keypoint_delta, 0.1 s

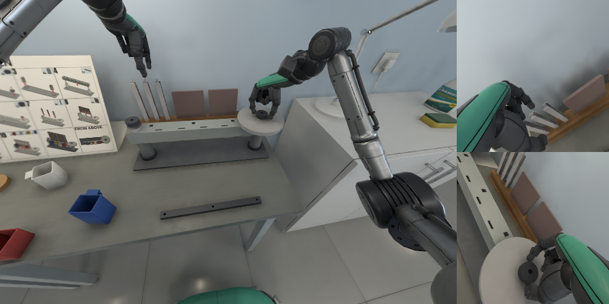R 117 258 417, 1 100 0, -66 1 75, 22, tips 6 21 125, 24 72 125, 7 44 72, -10 41 64, -22 41 58. L -237 168 491, 0 100 0, 14 0 -99, 31, tips 15 -15 124, 15 -78 125, 6 -43 74, -10 -40 66, -21 -39 60. Base. Head -8 30. Camera 415, 3 73 68, 100 -4 0

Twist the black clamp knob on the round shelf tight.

R500500500491500510509500490t489510499i511491499m500500500r500500499l500500500 L500500500501499496500499505t500501500i500500500m500500500r500500500l500500500 B500500500
